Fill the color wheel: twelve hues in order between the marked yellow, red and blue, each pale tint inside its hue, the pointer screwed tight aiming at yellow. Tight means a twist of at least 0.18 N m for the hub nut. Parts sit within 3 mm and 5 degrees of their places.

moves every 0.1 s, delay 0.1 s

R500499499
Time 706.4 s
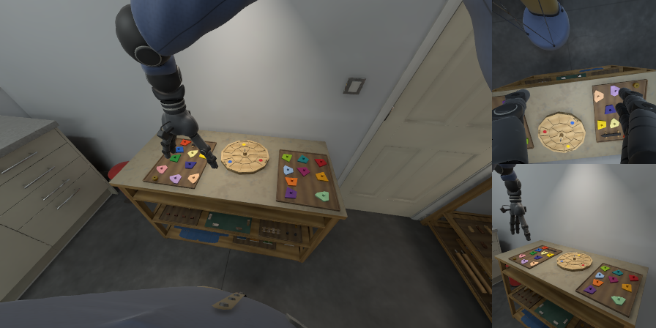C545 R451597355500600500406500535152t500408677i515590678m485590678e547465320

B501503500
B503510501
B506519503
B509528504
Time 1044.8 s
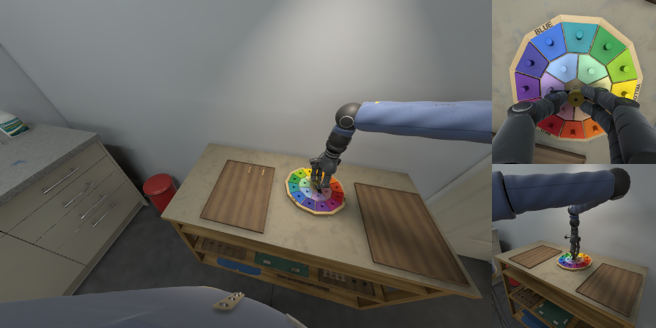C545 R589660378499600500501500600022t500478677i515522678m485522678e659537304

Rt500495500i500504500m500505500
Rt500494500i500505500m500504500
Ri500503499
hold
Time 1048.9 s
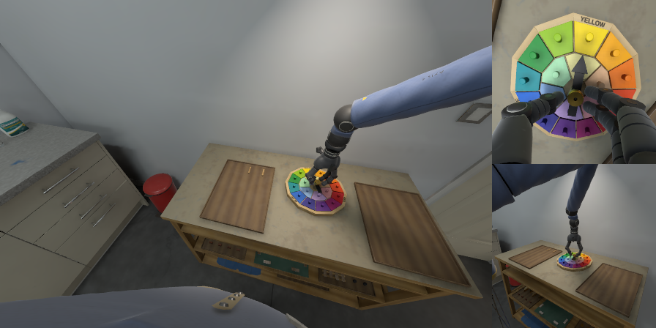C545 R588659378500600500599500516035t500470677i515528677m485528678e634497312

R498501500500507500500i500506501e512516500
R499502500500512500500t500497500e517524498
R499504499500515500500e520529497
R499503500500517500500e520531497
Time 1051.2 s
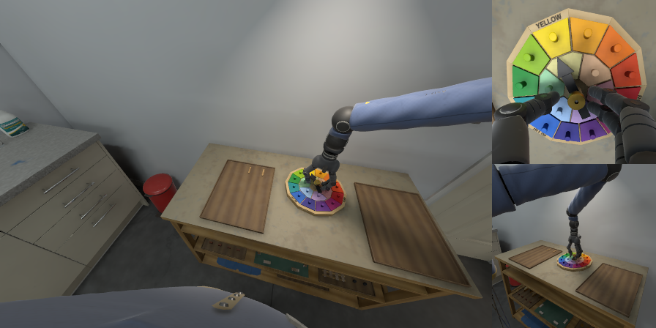C545 R588662378500600499590500457050t500463676i515535678m485535678e648518309

R498498500500504500500
hold
R499499499500501500500
hold
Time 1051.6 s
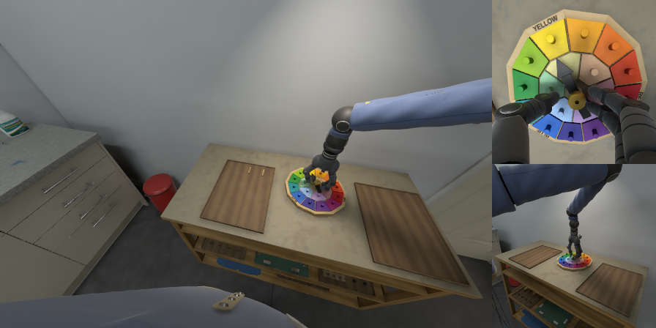C545 R588662379500600499588500453050t500463676i515535678m485535678e649518309

hold
hold
R499499500500501500500
hold
R499498499500502499500
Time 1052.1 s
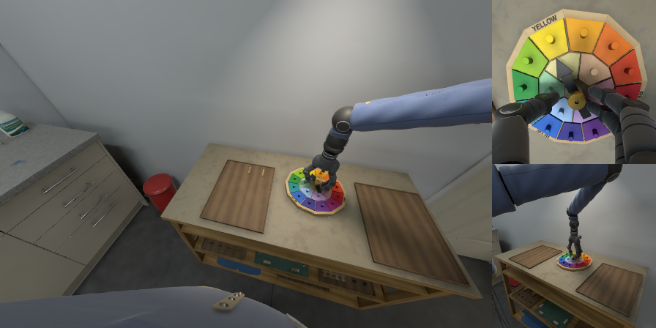C545 R588662379500600499588500452050t500463676i515535678m485535678e649519309

hold
hold
hold
R499499499500496500500
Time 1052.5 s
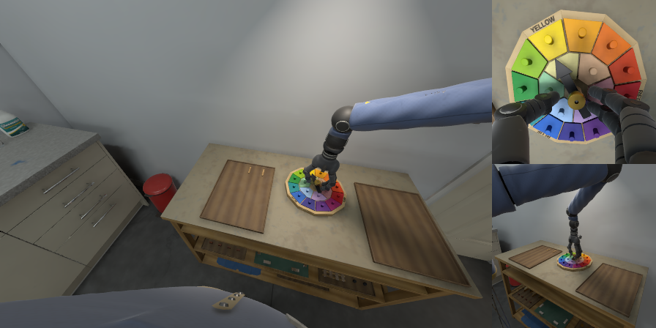C545 R588662378500600499587499450050t500463676i515535678m485535678e649518309

R499498499500490500500
R499496499500485500500
R499495499501483500500e503503498
R500495499501482500500e508509496
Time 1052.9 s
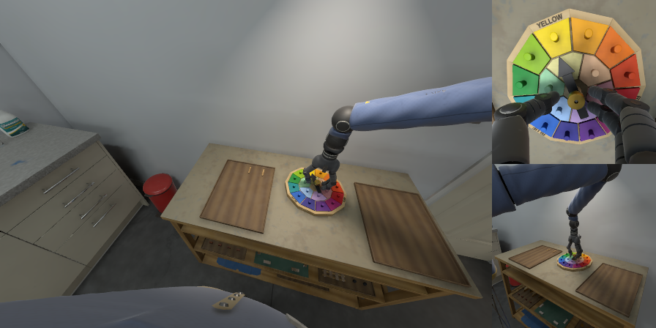C545 R588662378500600499593500463050t500463676i515535678m485535678e648517309

R500495498500482500500e505506497
R500495498500482500500
R499495499500482500500
R499495500500482500500
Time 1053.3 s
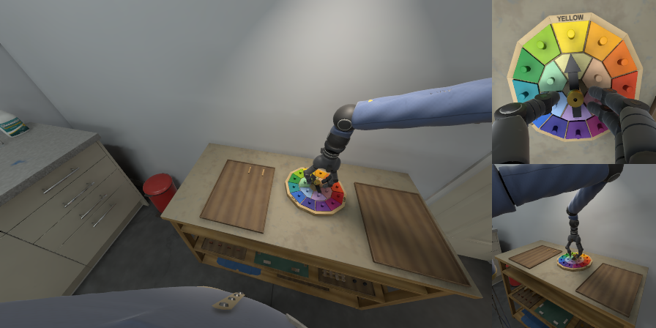C545 R588659378500600500600500493050t500463676i515535678m485535678e650517308

R499497500500481500500
R500498499500477500500
R500499499500475500500
R499499499500484500500
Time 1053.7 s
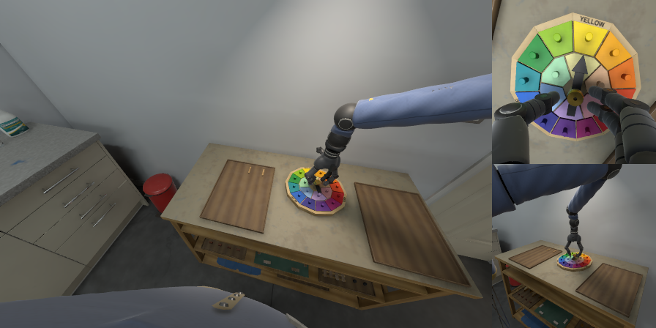C545 R589659378500600500598500520050t500463676i515535678m485535678e649515308

R498498499500494500500
hold
hold
R498498498t500504500i500495499m500496500
